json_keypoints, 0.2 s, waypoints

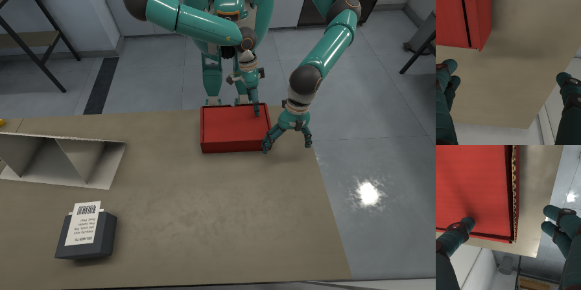R 444 71 879, 24 21 -95, -97 1 -24, 87, tips 0 -53 145, 12 52 147, -12 51 147. L 633 148 882, 23 -2 -97, -5 100 -3, 126, tips 0 72 146, 12 -72 147, -12 -72 147. Base. Camera 981 -67 1491, -51 -1 -86, 4 100 -4
{"right": {"points": [415.1, 46.0, 992.4, 496.0, 70.0, 891.6, 392.2, 71.4, 865.5], "thumb": [0.0, -52.6, 145.4], "index": [11.5, 51.8, 146.6], "middle": [-11.5, 51.4, 146.8]}, "left": {"points": [605.5, 149.7, 998.9, 630.0, 220.8, 880.2, 636.9, 74.9, 884.1], "thumb": [0.0, 72.5, 146.0], "index": [11.5, -71.9, 146.7], "middle": [-11.5, -71.8, 146.7]}, "base": [0.0, 0.0, 0.000]}

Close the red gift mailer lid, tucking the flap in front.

{"right": {"points": [416.0, 44.6, 1010.7, 495.2, 68.8, 909.3, 393.7, 69.9, 884.2], "thumb": [0.0, -49.9, 145.4], "index": [11.5, 49.6, 146.6], "middle": [-11.5, 49.6, 146.8]}, "left": {"points": [608.4, 164.4, 1021.6, 635.1, 225.3, 899.9, 651.1, 88.3, 913.9], "thumb": [0.0, 65.3, 148.0], "index": [11.5, -66.7, 148.2], "middle": [-11.5, -66.5, 148.2]}, "base": [0.2, 0.0, 0.000]}
